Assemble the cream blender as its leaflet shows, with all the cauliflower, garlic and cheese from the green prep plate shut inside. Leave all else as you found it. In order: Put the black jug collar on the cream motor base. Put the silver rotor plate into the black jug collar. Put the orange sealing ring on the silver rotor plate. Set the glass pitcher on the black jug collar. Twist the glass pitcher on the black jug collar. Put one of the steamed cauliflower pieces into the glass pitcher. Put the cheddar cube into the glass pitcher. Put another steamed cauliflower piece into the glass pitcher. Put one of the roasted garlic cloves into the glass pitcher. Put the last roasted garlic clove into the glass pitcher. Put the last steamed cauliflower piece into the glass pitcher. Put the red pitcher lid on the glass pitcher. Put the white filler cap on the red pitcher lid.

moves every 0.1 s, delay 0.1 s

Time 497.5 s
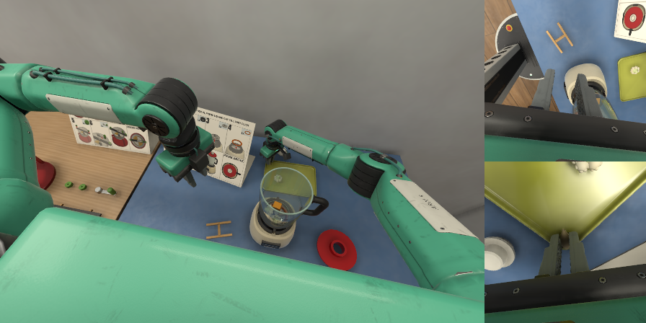C554 R533689386500600501425500434012e583601313 L472603313502600500559499580028e381553331 E512554

hold
R502499497
R503499496
R504499495
R504499494
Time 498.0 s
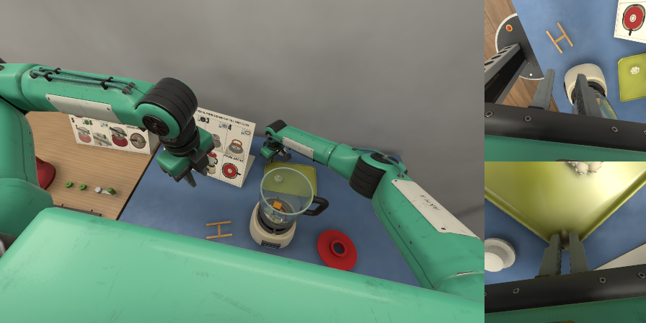C554 R534689385500600501425500434012e585601312 L472603313502600500559499580028e381553331 E512554

R505499493
R506499492
R507499491
R507499491
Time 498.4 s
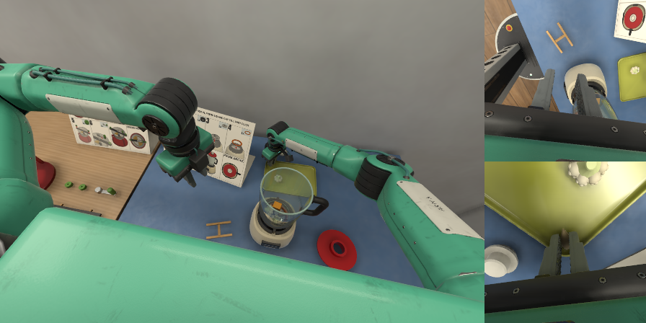C554 R536689382500600501425501434012e589601311 L472603313502600500559499580028e381553331 E512554

R506499493
R505499495
R502499496
hold
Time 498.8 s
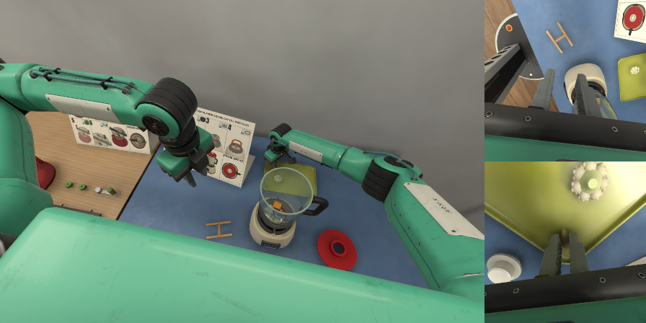C554 R538689380500600501425501434012e592601310 L472603313502600500559499580028e381553331 E512554

hold
hold
R501499499500500500512
hold
hold
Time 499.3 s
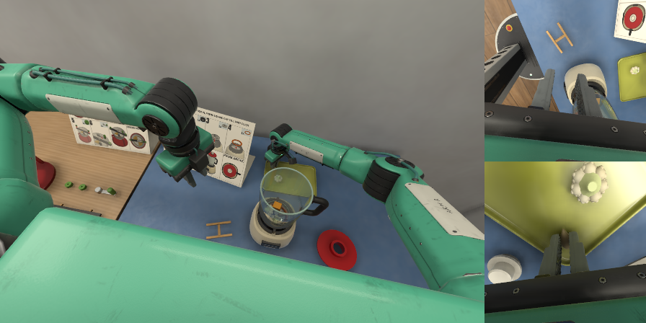C554 R538689380500600501425501434021e592601310 L472603313502600500559499580028e381553331 E512554

hold
R500500499
R500501500
R500502500
R499503501
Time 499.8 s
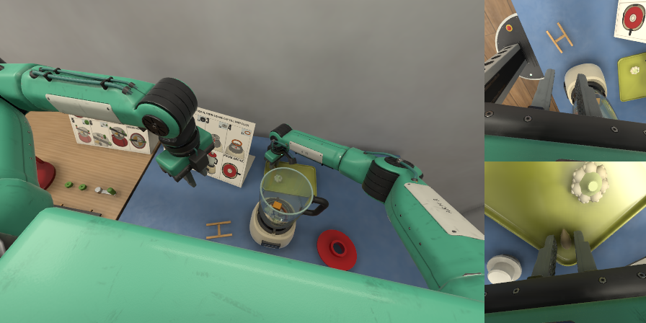C554 R538690380500600501425501434024e591602310 L472603313502600500559499580028e381553331 E512554

R499503501
R499502500
hold
hold
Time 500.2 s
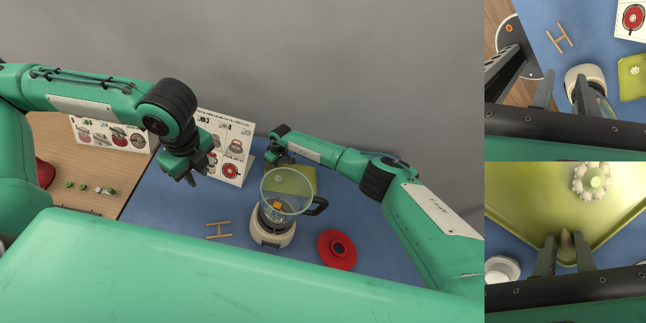C554 R537691381500600501425501434024e589602310 L472603313502600500559499580028e381553331 E512554

hold
R500499499500500500497
hold
R500499499500500500497
hold
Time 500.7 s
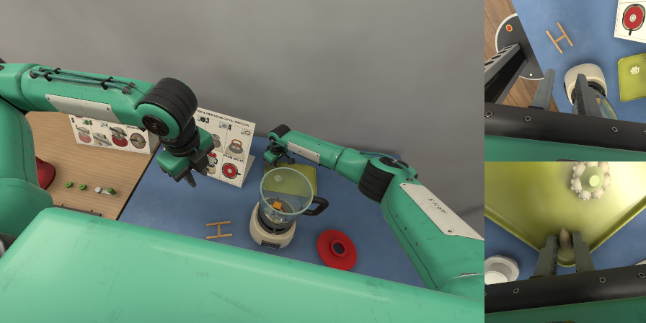C554 R537691381500600500425500434017e589602310 L472603313502600500559499580028e381553331 E512554

R501499499500500500497
hold
R501499498500500500497
hold
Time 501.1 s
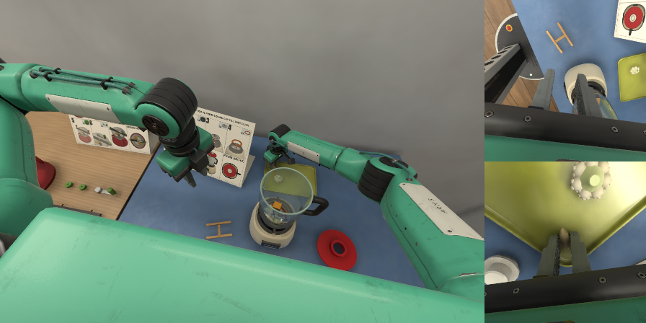C554 R537691381500600500425500434015e589602311 L472603313502600500559499580028e381553331 E512554

R501499499
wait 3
R501493499
R502485498
R503477498
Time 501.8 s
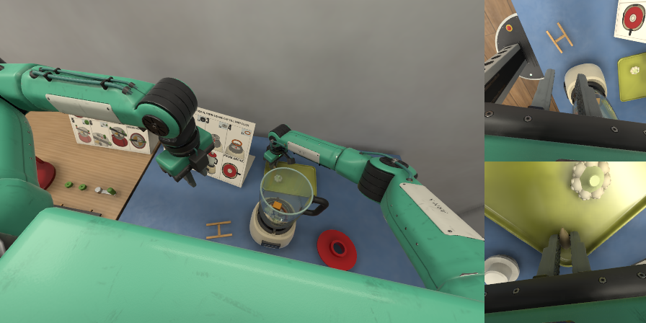C554 R537688381500600500425500434014e591601311 L472603313502600500559499580028e381553331 E512554

R503471498
R504463498
R504456497
R506451497
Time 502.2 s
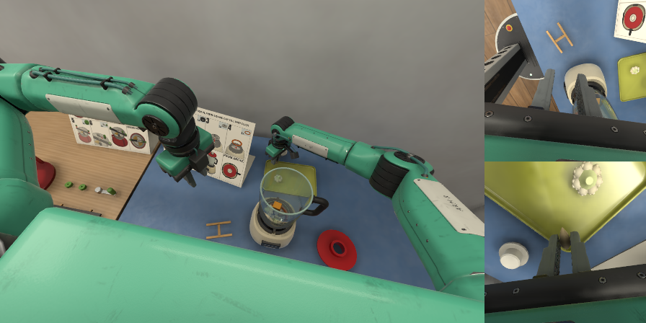C554 R538676380500600501425501434014e598594311 L472603313502600500559499580028e381553331 E512554

R508448497
R509446498
R508444497
R508445497
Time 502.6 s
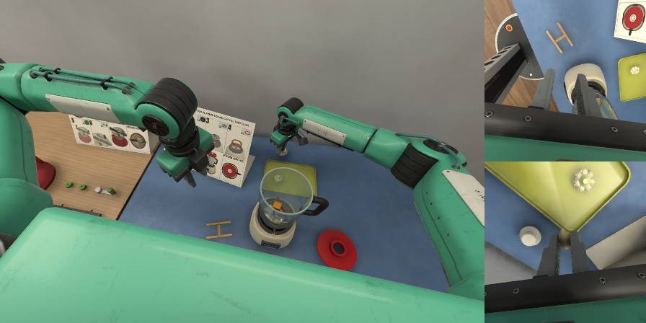C554 R541654380500600501425501434014e605583312 L472603313502600500559499580028e381553331 E512554

R508446496
R507446495
R506446494
R504446490500497500500
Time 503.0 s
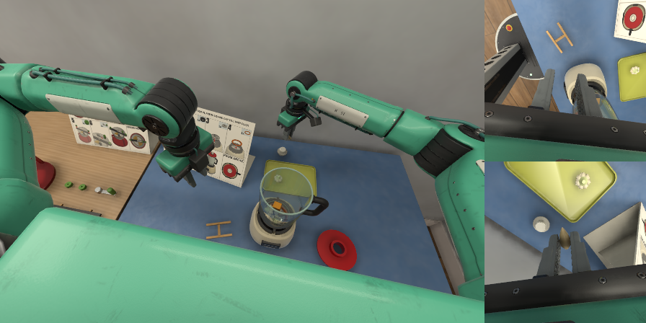C554 R544628378500600501425501434014e611573312 L472603313502600500559499580028e381553331 E512554

R503447485500495500500
R502451477500492500500
R499456469499491500500
R496464461499490500500
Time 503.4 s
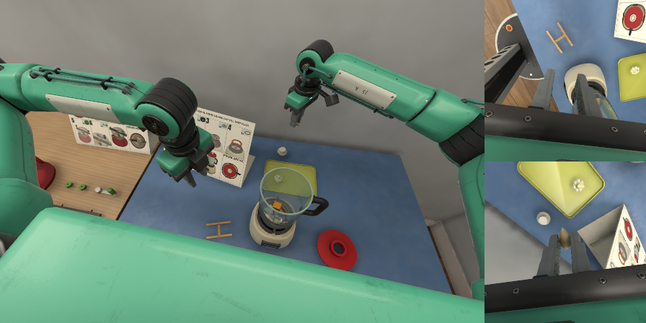C554 R545607369500600501432501427014e617563310 L472603313502600500559499580028e381553331 E512554

R492473456500490500500
R489483452500490500500
R487491450499491500500
R486498449499491501500
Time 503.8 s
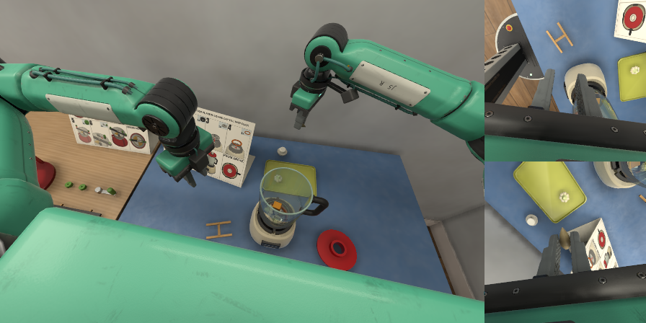C554 R541599350500600502443501418014e622560307 L472603313502600500559499580028e381553331 E512554

R487501448499490501500
R486502446499490500500
R485502446499490500500
R484504445499490500500
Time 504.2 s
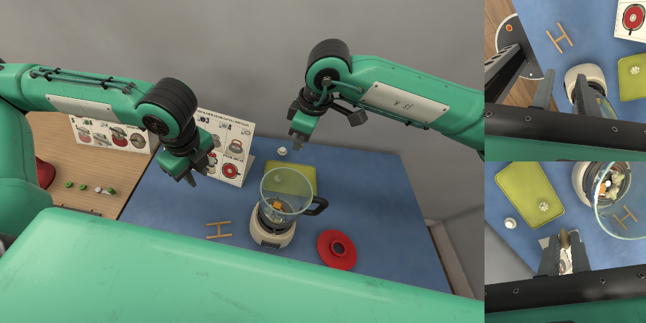C554 R536600331500600501454501411014e623562305 L472603313502600500559499580028e381553332 E512554

R485509448499490500500
R488523457499492500500
R491536469499494500500
R495541481499496501500
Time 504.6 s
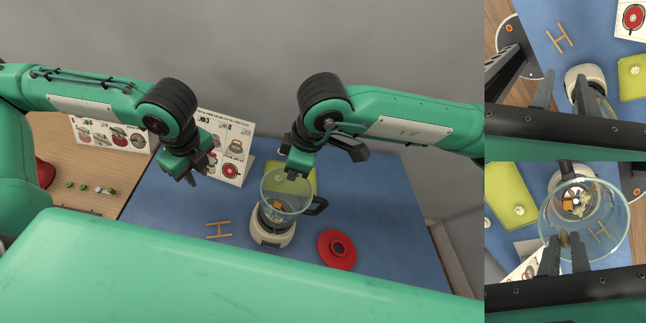C554 R530606312500600501466501406014e622568307 L472603313502600500559499580028e381553332 E512554

R499541491
R500535496
R500527497
R499520498
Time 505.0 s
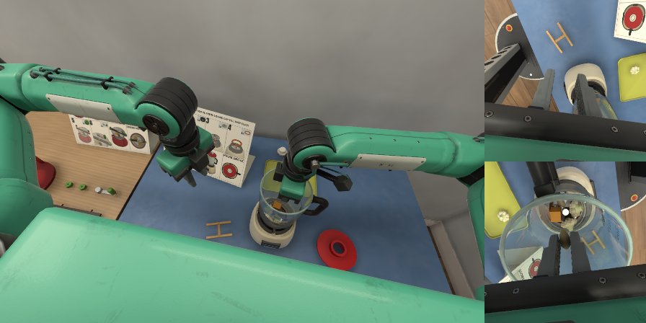C554 R529624308499600500468500405014e622577304 L472603313502600500559499580028e381553332 E512554

R499515499
R500508499
hold
hold
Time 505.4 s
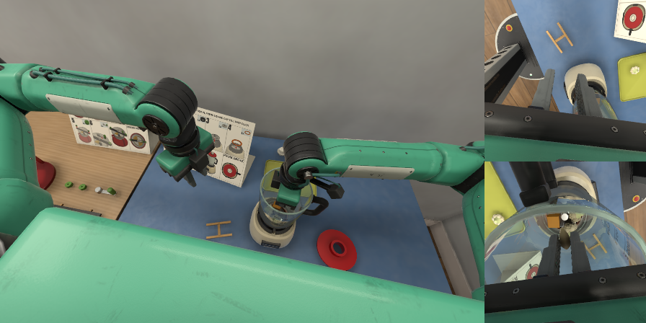C554 R529628309499600500468500405014e622580303 L472603313502600500559499580028e381553332 E512554

hold
R500499499500500500516
hold
hold
hold
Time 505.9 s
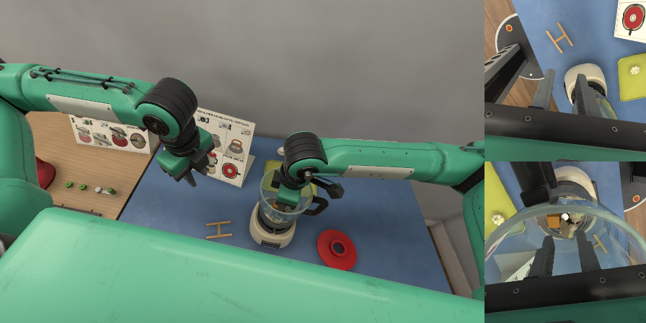C554 R529628309499600500468500405030e622580303 L472603313502600500559499580028e381553332 E512554

hold
hold
R500493499
R500486499
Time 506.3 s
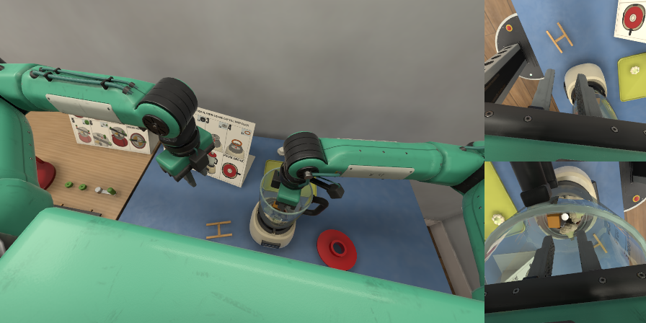C554 R529627309499600500468500405030e622579303 L472603313502600500559499580028e381553332 E512554

R501478499
R501472499e499481505
R501464500
R501458502500499500500
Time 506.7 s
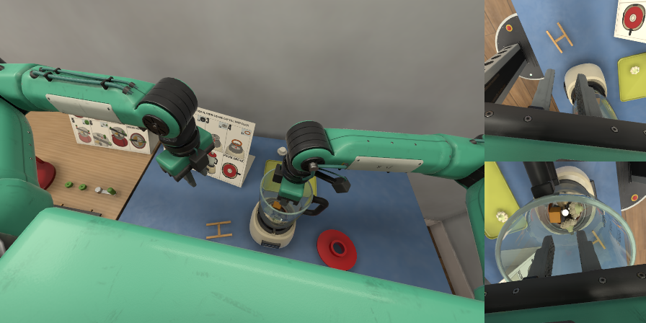C554 R529618309499600500468500405030e622572306 L472603313502600500559499580028e381553332 E512554

R503458513500497500500
R505462526500496499500
R509475539500495499500
R511489547500495500529
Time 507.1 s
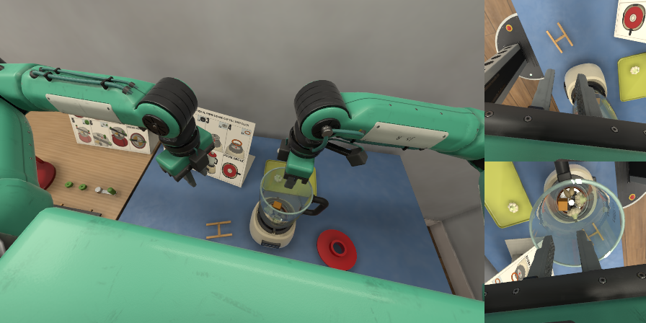C554 R531601317500600500472500404030e622562307 L472603313502600500559499580028e381553332 E512554

R513498550500495500500
R513500550501495500500
R513504550501495500500
R512509549501494500500
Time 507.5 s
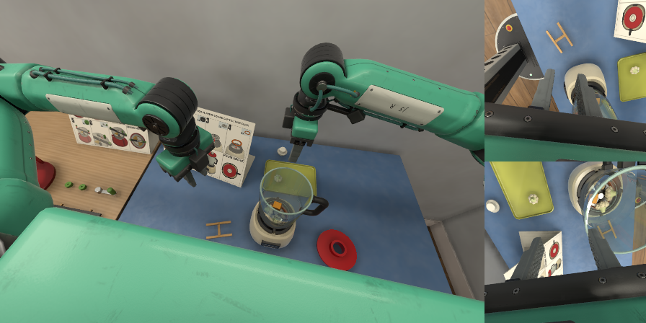C554 R536600341499600500481500402059e621562307 L472603313502600500559499580028e381553331 E512554

R510519545501494499500
R508529540501495499500
R506540531501495500500
R505547521501495500500
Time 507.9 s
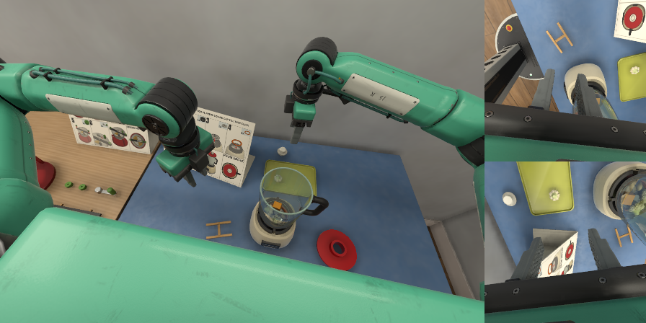C554 R540612359500600500489500401059e618567309 L472603313502600500559499580028e381553331 E512554

R503550512501495500500
R502552507501495500500
R501553502501495500500
R501553500501495500500
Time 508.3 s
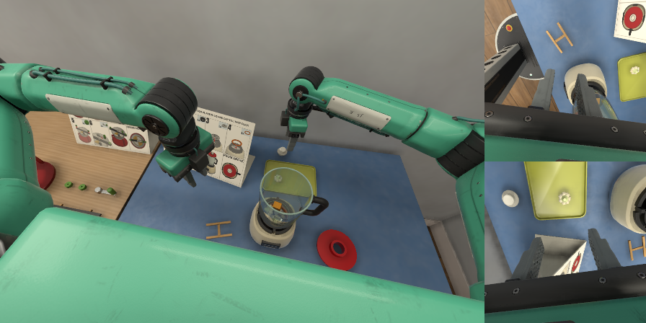C554 R541634363500600500496500400059e616577308 L472603313502600500559499580028e381553331 E512554

R502552499501495500500
R502552498501496500500
R501553498501497500500
R500551498
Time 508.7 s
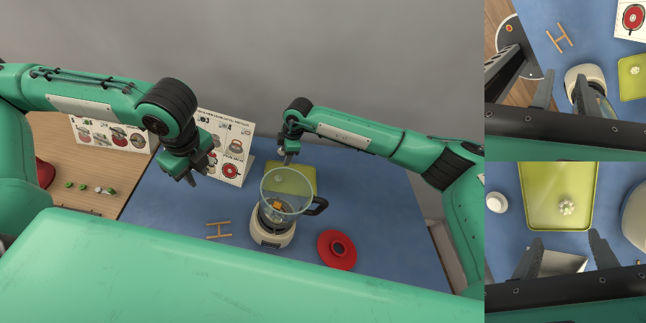C554 R541654363500600500502500400059e614587306 L472603313502600500559499580028e381553331 E512554

R499545498
R499539498
R500533499
R500527499
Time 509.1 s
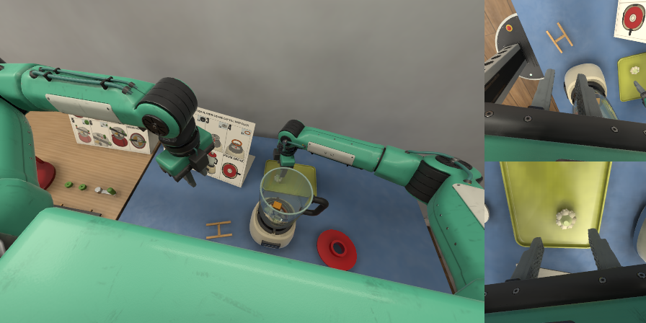C554 R541675363500600501502501400059e610596304 L472603313502600500559499580028e381553331 E512554

R501520499500500500500
R501514500
R500507500
hold
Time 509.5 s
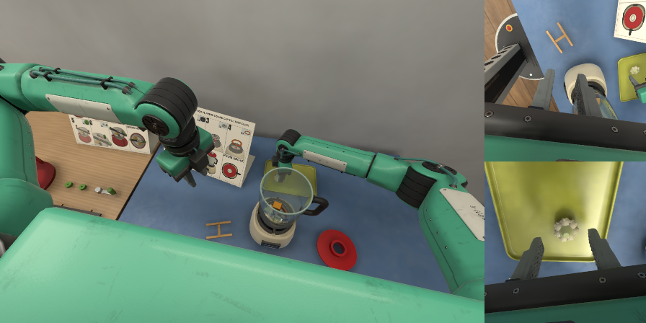C554 R541681363500600500502500400059e608599304 L472603313502600500559499580028e381553331 E512554

hold
hold
R500501499
R500505499
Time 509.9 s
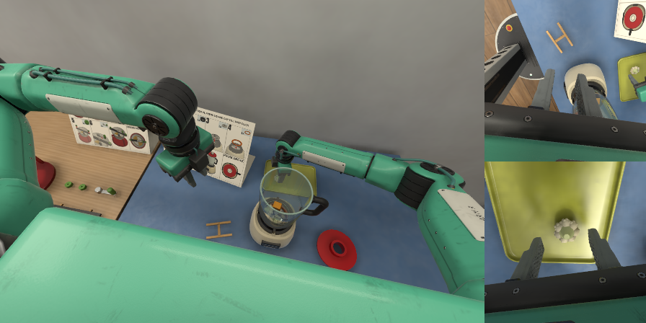C554 R541682363500600500502500400059e608599304 L472603313502600500559499580028e381553331 E512554

R500509498
R500511498
R501511498
R501510498
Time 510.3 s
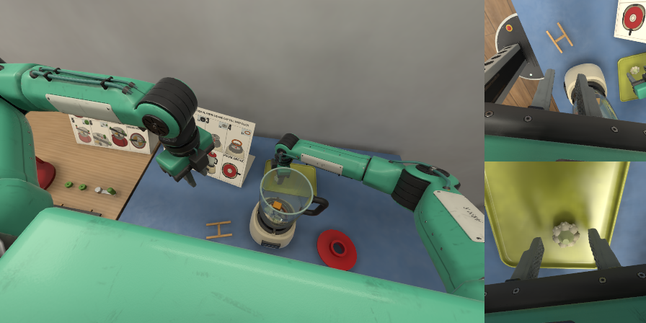C554 R541687363500600500502500400059e607601304 L472603313502600500559499580028e381553331 E512554

R500508498
R500506499
hold
hold
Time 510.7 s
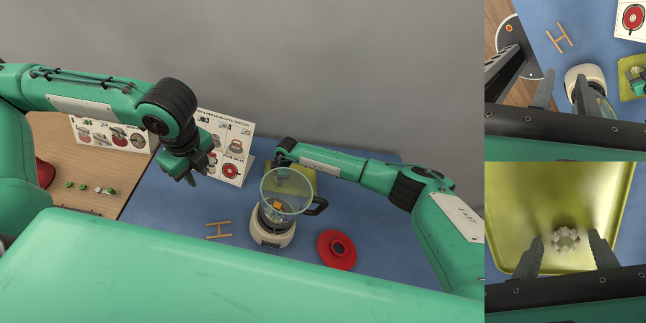C554 R541689363500600500502500400059e606602303 L472603313502600500559499580028e381553331 E512554

hold
R500499499500500500497
hold
R500499499500500500497
hold
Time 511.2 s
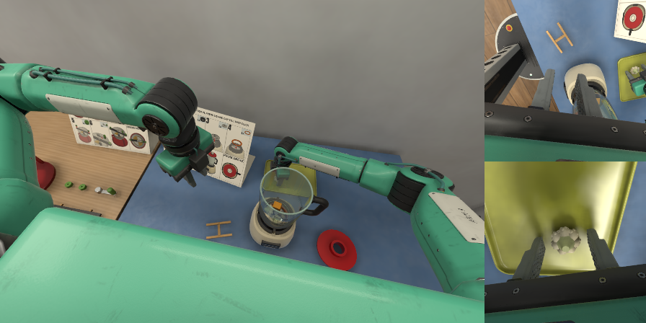C554 R541689363500600500502500400053e605602303 L472603313502600500559499580028e381553331 E512554

R501499498500500500497
hold
R501499499500500500497
hold
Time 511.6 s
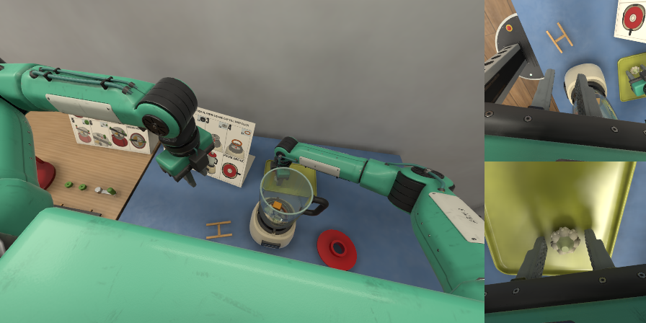C554 R541689362500600500502500400047e606602303 L472603313502600500559499580028e381553331 E512554

R500499499500500500497
hold
R500499499501500500497
hold
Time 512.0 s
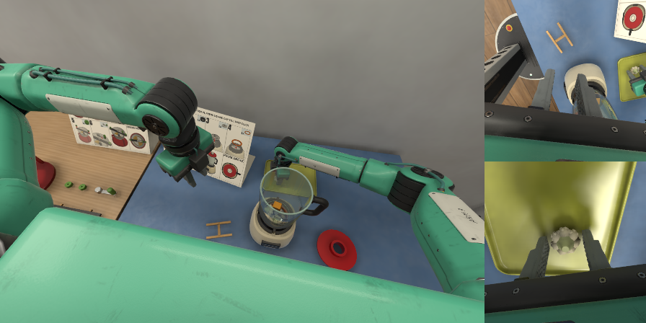C554 R541689362500600500502500400041e606602303 L472603313502600500559499580028e381553331 E512554

R501500499500500500497
hold
R501500499500500500497
hold
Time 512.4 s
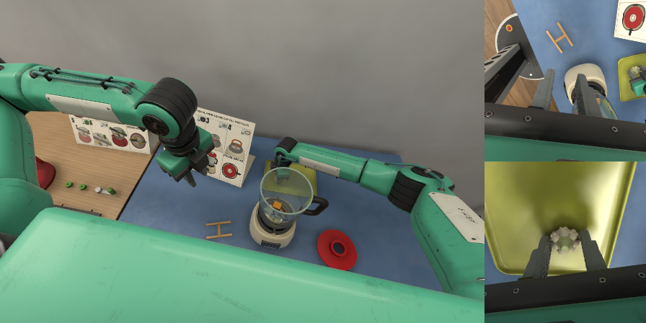C554 R541689363501600500502500400038e605602303 L472603313502600500559499580028e381553331 E512554

R500499499500500500497
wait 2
R500493499500500501497
R501485499
R502477499
R501470499
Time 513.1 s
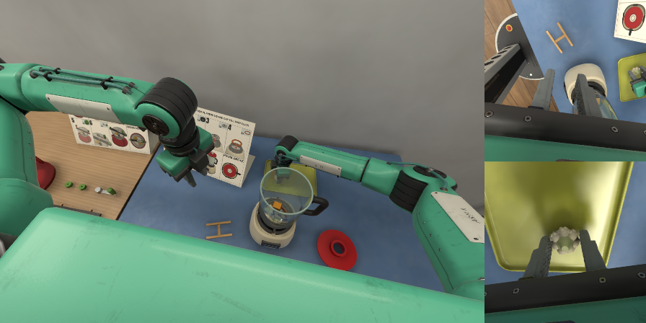C554 R541684362500600500502500400038e608600304 L472603313502600500559499580028e381553331 E512554

R501461500
R502455500
R502451499
R501447498
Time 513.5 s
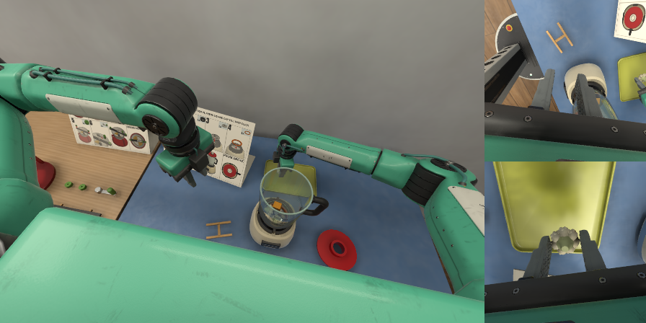C554 R541666363500600501502501400038e612592305 L472603313502600500559499580028e381553331 E512554

R501443498
R500443497
R499443498500497500500
R500443499500493499500
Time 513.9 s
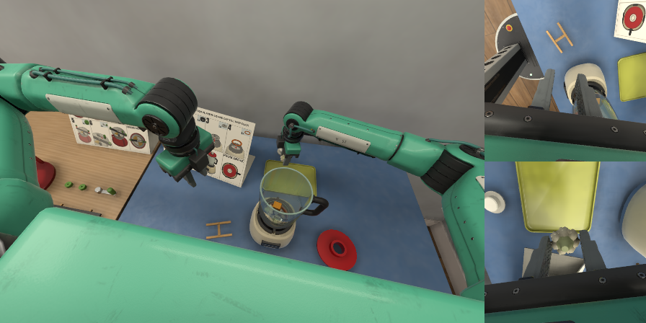C554 R541645362500600501503501400038e616581307 L472603313502600500559499580028e381553331 E512554

R499443498500491499500
R499444494499490500500
R499445488499489500500
R498447482500489500500
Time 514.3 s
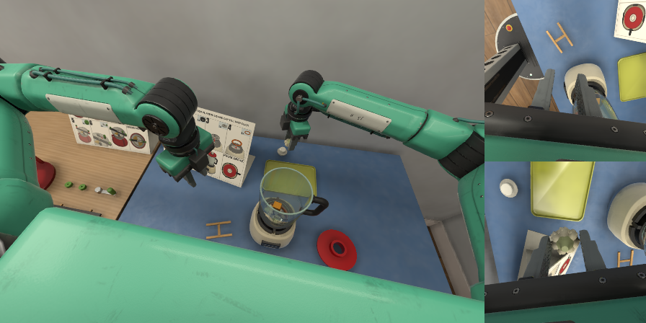C554 R541621361500600500516500401038e618569308 L472603313502600500559499580028e381553331 E512554

R496454473500490500500
R494461464500490500500
R491473455499489500500
R488484449499489500500
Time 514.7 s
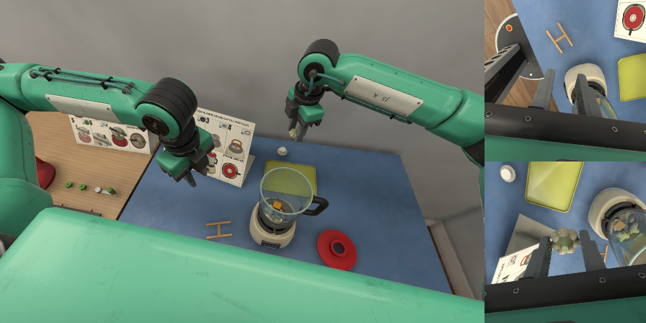C554 R539602348500600501532501405038e621561307 L472603313502600500559499580028e381553331 E512554

R487493446499489500500e505496497
R487498445500490500500
R487503445500490500500
R487510447499489500500
